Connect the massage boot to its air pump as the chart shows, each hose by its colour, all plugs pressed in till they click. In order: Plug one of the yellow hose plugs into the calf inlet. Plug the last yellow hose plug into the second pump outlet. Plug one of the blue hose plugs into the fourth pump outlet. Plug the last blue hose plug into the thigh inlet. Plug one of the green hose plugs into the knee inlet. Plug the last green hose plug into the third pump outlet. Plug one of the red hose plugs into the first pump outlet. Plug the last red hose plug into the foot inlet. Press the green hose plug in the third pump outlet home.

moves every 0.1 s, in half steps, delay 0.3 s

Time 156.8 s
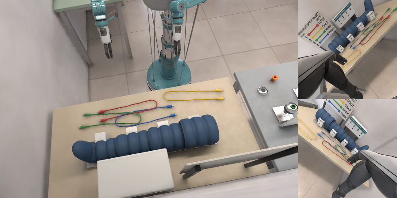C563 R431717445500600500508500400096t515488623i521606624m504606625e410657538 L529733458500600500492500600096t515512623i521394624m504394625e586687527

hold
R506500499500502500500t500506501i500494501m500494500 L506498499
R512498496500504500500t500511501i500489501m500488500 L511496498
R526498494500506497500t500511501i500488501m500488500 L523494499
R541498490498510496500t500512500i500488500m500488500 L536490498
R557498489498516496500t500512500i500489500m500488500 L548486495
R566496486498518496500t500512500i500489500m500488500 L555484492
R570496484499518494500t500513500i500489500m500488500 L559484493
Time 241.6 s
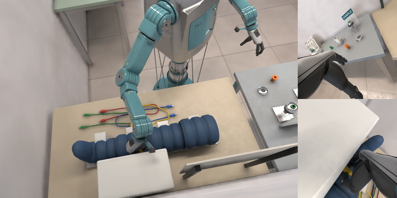C563 R478734299535593496409533476005t518533606i519560608m506545563e464694376 L647749459500600500430500571096t515512623i521394624m504394625e617707548

R502498494494502498500
R500498493496500499500
R501496491496500499500
R501496491496502499500
R503496492
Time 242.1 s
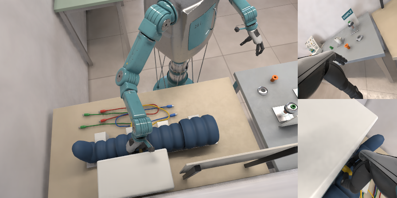C563 R479734299536593492409534476005t517533606i519560608m506545563e464695377 L647749459500600500430500571096t515512623i521394624m504394625e617707548

R502496494498500499500
hold
hold
hold
Rt503511494i502487492
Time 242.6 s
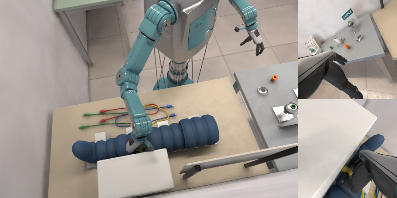C563 R479733298537592490409534477004t517533606i519559608m506545563e464696378 L647749459500600500430500571096t515512623i521394624m504394625e617707548

Rt504514492i503484490
R502498494
Rt504516492i504483490
R502498494t503516492
R501498491
hold
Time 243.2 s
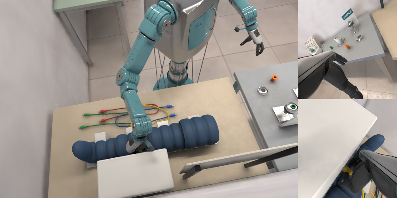C563 R479733298537592490409534476004t518533606i518559608m506545563e464696378 L647749459500600500430500571096t515512623i521394624m504394625e617707548

R503498490
R501498488
R501498488
R502498487
hold
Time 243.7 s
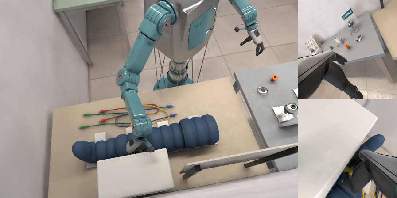C563 R479733298537592490409534477003t517533606i518559608m506545563e464695377 L647749459500600500430500571096t515512623i521394624m504394625e617707548

R503496485
hold
R503498482
R504498481
R500500497500500500500
hold
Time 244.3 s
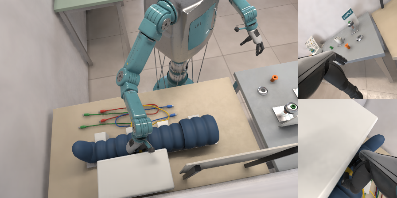C563 R479733297537592490409534477003t516533606i518559608m506545563e465695377 L647749459500600500430500571096t515512623i521394624m504394625e617707548

R501500496500498500500
Rt503516491
hold
hold
R502496494
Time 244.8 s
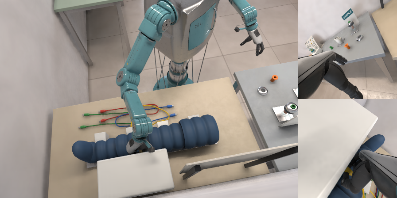C563 R479733297537592490409534476003t517533606i518559608m506545563e464696377 L647749459500600500430500571096t515512623i521394624m504394625e617707548

R500494493
hold
R501496491
hold
R501496491
hold
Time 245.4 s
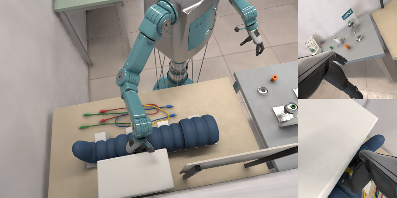C563 R479733297537592490409534477003t516534606i518559608m506545563e464695377 L647749459500600500430500571096t515512623i521394624m504394625e617707548

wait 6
R501498491
R503500492
R503500490
R503502490
Rt503515492
R501500488
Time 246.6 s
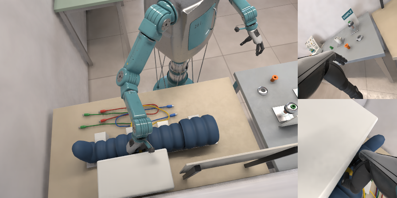C563 R479733297537592490409534477003t516534605i518559608m506545563e465695377 L647749459500600500430500571096t515512623i521394624m504394625e617707548

hold
hold
hold
hold
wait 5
R503498490498502499500
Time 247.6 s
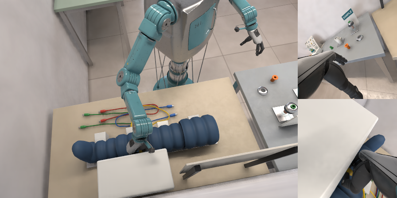C563 R479733297537592490409534477003t515534605i518559608m506545563e465695377 L647749459500600500430500571096t515512623i521394624m504394625e617707548

R504498488498506499500
R505498486500506500500
R505498486500506500500
R505498486500506500500
R506498485498506499500
R504496483497504500500
R504496483
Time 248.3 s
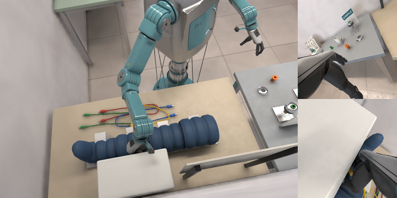C563 R479733297536592488408534481003t515534605i518559608m506545563e466696376 L647749459500600500430500571096t515512623i521394624m504394625e617707548

hold
hold
hold
hold
hold
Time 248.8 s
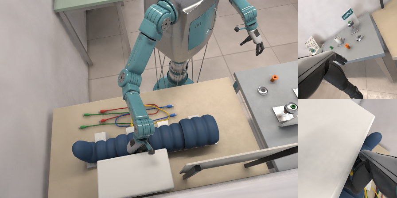C563 R479733296536592486407534485003t514534605i518559608m506545563e467696376 L647749459500600500430500571096t515512623i521394624m504394625e617707548

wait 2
R501496491500496500500
R501496496t505513494i503484491
R500498500500494500500t505510496i503487493
R499498504t503506497i502491495
Rt500502499i499496498
R503498500500498500500t498500499i497500499
Rt498499499i499500499
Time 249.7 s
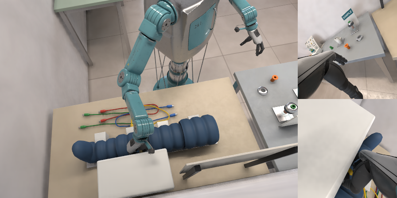C563 R479733297536592487408534482003t516534606i521559609m506545563e466696376 L647749459500600500430500571096t515512623i521394624m504394625e617707548

Rt498498500i499501499
Rt499497501i500501499
Rt499495500i499505499m500500502
Rt501495500m500499506
Rt502498500
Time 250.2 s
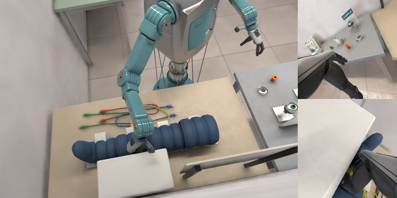C563 R480733297536592487408534481006t515532605i518562609m506545563e465696377 L647749459500600500430500571096t515512623i521394624m504394625e617707548

Rt503500501i500501500m500500506
Ri500499500m500500506
R499500504
R499498509500502500500
R496498512500500500500
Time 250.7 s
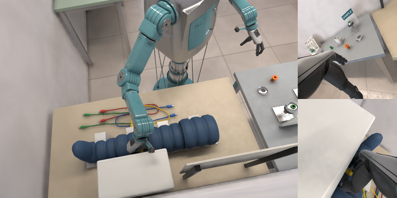C563 R479733297536592487408534481013t516528606i517567608m506544570e465696377 L647749459500600500430500571096t515512623i521394624m504394625e617707548

R496498512500496500500m500500501
R497500510t500502499i500497499
R500500507500496500500t500501500i500499500
Rt500502499i500497499
Rt501500500i500501500
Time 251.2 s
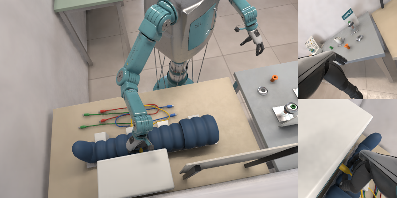C563 R479732300536592487408533480011t517528607i517566608m506544574e464697379 L647749459500600500430500571096t515512623i521394624m504394625e617707548

Ri500501500
Ri500501500
Rt500502500i500497500
Rt500505500i501495500
hold
Ri501495500
Ri499500500
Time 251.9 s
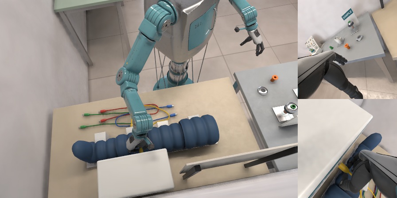C563 R479732300536592488408533479009t518530606i518564608m506544574e463697380 L647749459500600500430500571096t515512623i521394624m504394625e617707548

Rt500499499i500498499
Rt500505497i501493496m500500498
Rt501510494i503487493m500500497
Rt502512493i503487492m500500497
Rt502513493i503485492m500500497
R501498498500500500500t501515492i501484491m500500497
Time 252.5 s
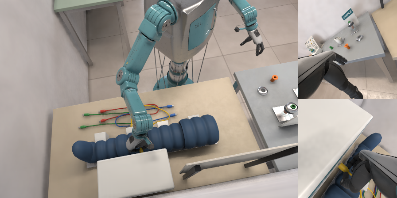C563 R479732300536592488408533479004t518533606i518561608m506544574e463697380 L647749459500600500430500571096t515512623i521394624m504394625e617707548

Rm500500497
Rt502516492m500500497
Rm500500497
hold
Rt502515491i503484490m500500497
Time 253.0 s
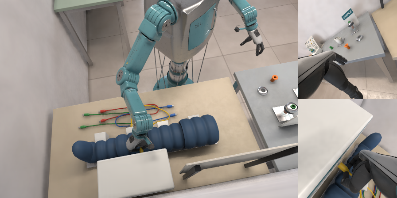C563 R479733301536592488408534479001t518535606i518558607m506544569e463697380 L647749459500600500430500571096t515512623i521394624m504394625e617707548

hold
hold
R500498497500502500500m500501498
R499498494
R500498493500504500500
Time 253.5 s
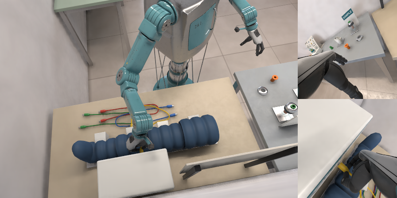C563 R479733301536592488408534479001t518535606i518558608m506544564e463697380 L647749459500600500430500571096t515512623i521394624m504394625e617707548

R500498493
R501500491498504499500
R500500490
R501498488
hold
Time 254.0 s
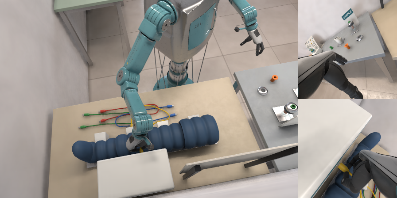C563 R479733300536592488408534481001t517535606i518558608m506545563e464697379 L647749459500600500430500571096t515512623i521394624m504394625e617707548

R502498487
R503498485
hold
R504496483
R504498481
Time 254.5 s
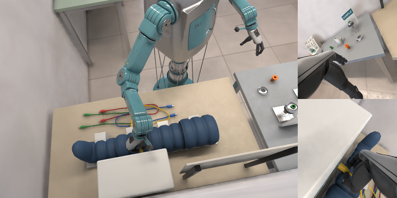C563 R479733300537592487408534483001t516535606i518558608m506545563e464697379 L647749459500600500430500571096t515512623i521394624m504394625e617707548

R504498481
R504498481
hold
hold
hold
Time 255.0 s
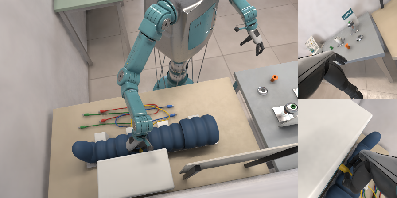C563 R479733299536592487408534483001t515535606i518558608m506545563e465697378 L647749459500600500430500571096t515512623i521394624m504394625e617707548

hold
hold
R504498483
hold
hold
hold
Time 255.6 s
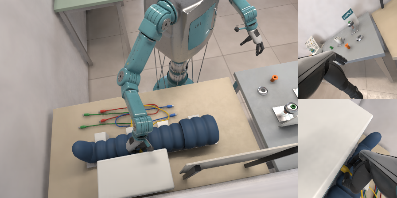C563 R479733299536592487408534483001t515535606i518558608m506545563e465697378 L647749459500600500430500571096t515512623i521394624m504394625e617707548

R504498491
R502498497
R502498501
R499498504
R500498507
R500500507
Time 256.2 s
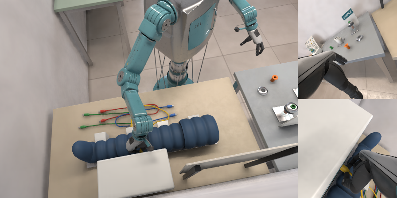C563 R479733299537592487408534483001t516535606i518558608m506545563e465697378 L647749459500600500430500571096t515512623i521394624m504394625e617707548

R498500506
hold
hold
hold
hold
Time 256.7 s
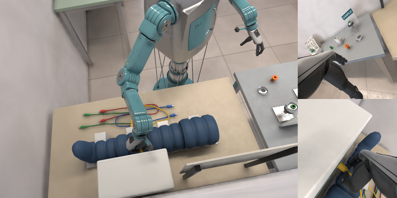C563 R479733300537592487408534482000t518535606i519556607m506545563e464697379 L647749459500600500430500571096t515512623i521394624m504394625e617707548

Rt500508496i502493496
R499500502t499500500i500499500
Rt500499500i500501500
R500500500t500498500i499501500
Rt500498500i499502500
Rt500497500i499502499
Rt499491500i499510499m500499504
Rt499492501i499510500m500499506
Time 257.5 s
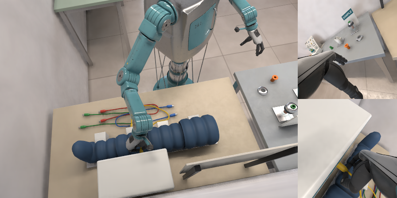C563 R479732300537592487408534482003t518534606i519558608m506545563e464697379 L647749459500600500430500571096t515512623i521394624m504394625e617707548

Rt499495500m500501507
Rm500500506
Rm500500506
Rm500499504
hold
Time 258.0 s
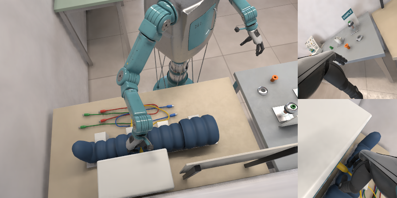C563 R479733300537592487408534482017t517525607i517568607m506544569e464697379 L647749459500600500430500571096t515512623i521394624m504394625e617707548

Rm500500501
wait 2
R499494504
R500488510
R501480520499498502500
R503472527500494503500
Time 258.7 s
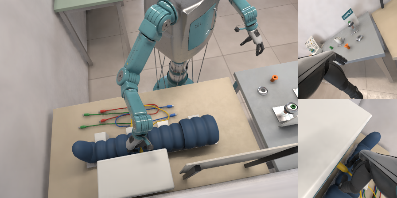C563 R479732300537592487408534482016t517525606i517569607m506544574e464697379 L647749459500600500430500571096t515512623i521394624m504394625e617707548

R506470536499490504500
R513472544497484505500e476502527
R517482552497480505500
R522490555497478505500
R526496557497474508500
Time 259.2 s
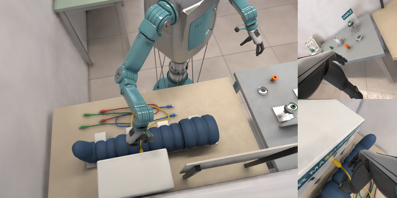C563 R479727306535593487408532478016t517525606i517569607m506544574e461698382 L647749459500600500430500571096t515512623i521394624m504394625e617707548

R526500560496472509500
R528502561495472507500
R528504561495472507500
R528508557495472507500e479500544
R529512552495470507500
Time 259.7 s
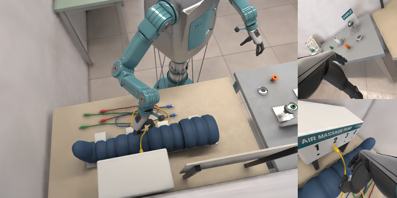C563 R486724323531595491414524455016t517525606i517569607m506544574e456701393 L647749459500600500430500571096t515512623i521394624m504394625e617707548

R529514545497470505500
R530518541495470504500
R529524538496470502500
R529528535496470502500
R529532532494470501500
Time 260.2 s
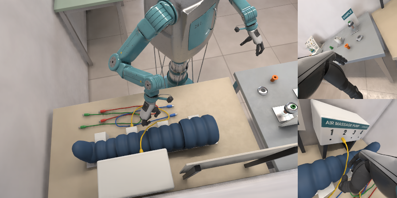C563 R494727337527596494428516432016t517525606i517569607m506544574e451702405 L647749459500600500430500571096t515512623i521394624m504394625e617707548

R529534532494472501500e483490534
R530534534494472501500
R531534532496470502500
R531532529496470502500
R531530529494470501500
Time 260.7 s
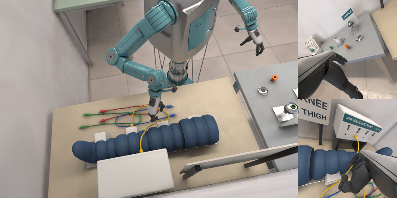C563 R502735346526596497449511415016t517525606i517569607m506544574e448700415 L647749459500600500430500571096t515512623i521394624m504394625e617707548

R531530532494470501500
R529532532494470501500
R529534532494470501500e489488512
R527536531496470502500
R526538528496472502500
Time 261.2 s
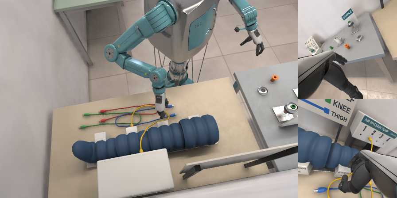C563 R510743354524597499474506404016t517525606i517569607m506544574e445698421 L647749459500600500430500571096t515512623i521394624m504394625e617707548

R524540525496472502500
R520546517497474500500
R516552509497476500500
R512558501498476499500
R510560497498478499500e501498474
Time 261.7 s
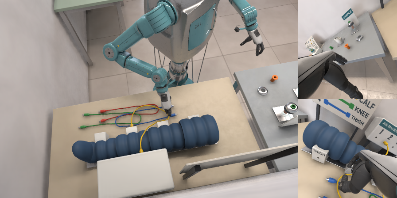C563 R517754362522598501501501400016t517525606i517569607m506544574e444697423 L647749459500600500430500571096t515512623i521394624m504394625e617707548

R506556495500482500500
R503550495500484500500
R502536497501488498500
R501522498500492500500
R501510498
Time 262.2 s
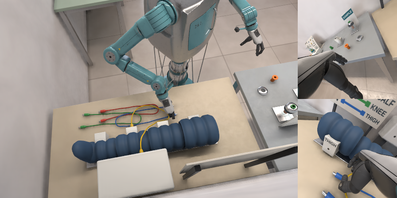C563 R520769361521598505520500402016t517525606i517569607m506544574e444697419 L647749459500600500430500571096t515512623i521394624m504394625e617707548

hold
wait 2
R500502500
R500506500
R500510500
R501514498
